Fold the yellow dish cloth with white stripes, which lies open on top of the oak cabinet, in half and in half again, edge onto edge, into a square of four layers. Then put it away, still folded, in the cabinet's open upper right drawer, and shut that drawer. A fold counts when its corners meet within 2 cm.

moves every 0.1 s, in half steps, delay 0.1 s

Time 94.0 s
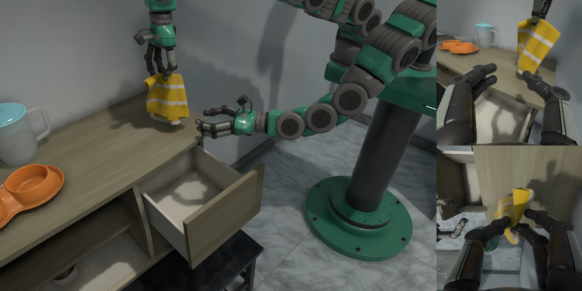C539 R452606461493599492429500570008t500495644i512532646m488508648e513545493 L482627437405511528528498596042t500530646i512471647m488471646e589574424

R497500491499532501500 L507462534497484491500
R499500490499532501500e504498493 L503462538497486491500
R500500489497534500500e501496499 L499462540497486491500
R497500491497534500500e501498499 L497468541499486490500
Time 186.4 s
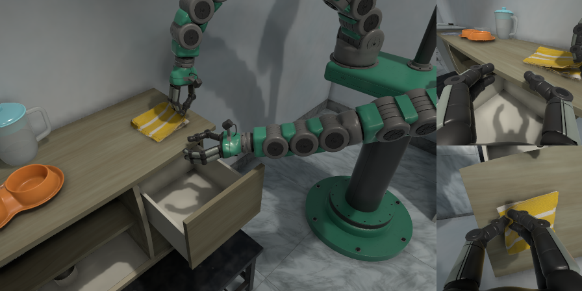C539 R462639468487598488426483436000t500492647i512505648m488505648e521540499 L470646429401512509509501600050t500534646i512467646m488467647e599619419

hold
hold
hold
R500504500
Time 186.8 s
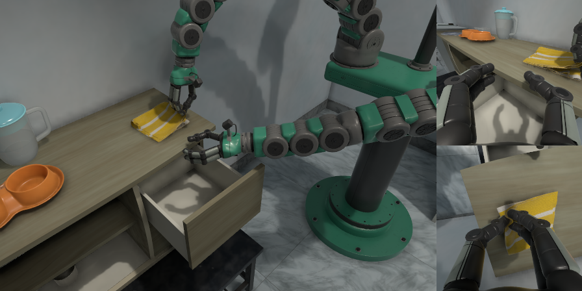C539 R462639468487598488426482436000t500492647i512505648m488505648e521540499 L470646429401512509509501600050t500534646i512467646m488467647e600619419

R501510501
R503516503
R503520503
R503518503
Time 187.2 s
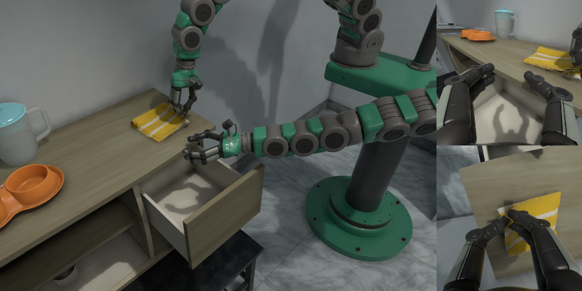C539 R462641468487598488426482436000t500492647i512505648m488505648e521541499 L470646429401512509509501600050t500534646i512467646m488467647e600619419

R503512503
hold
hold
hold
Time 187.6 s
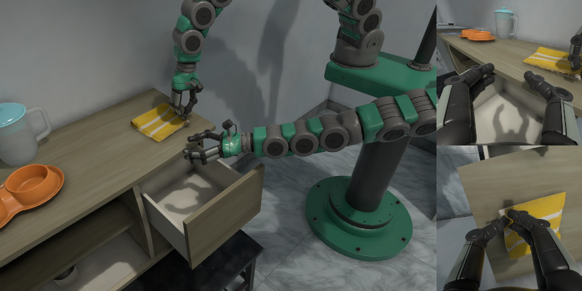C539 R462643468487598488426482436000t500492647i512505648m488505648e521542499 L470646429401512509509501600050t500534646i512467646m488467647e600619419

R504502502t500512494i500491495m500491495
R507502504t500500497i500503498m500502498
R505500506t500486499i500516499m500515499
R505498506t500481499i500520499m500519499
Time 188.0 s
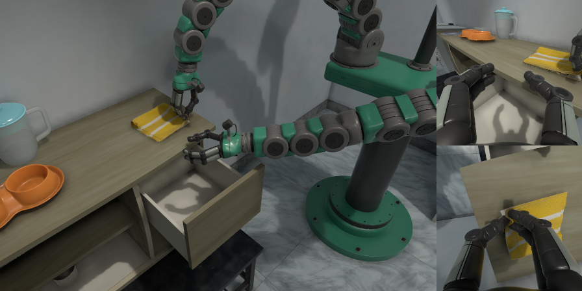C539 R463644469487598488426482436000t500492645i512506647m488506647e521542499 L470646429401512509509501600050t500534646i512467646m488467647e600619419

R505500506t500482500i500519500m500518500
R504500504t500491500i500510500m500510500
R504500504
R506498503
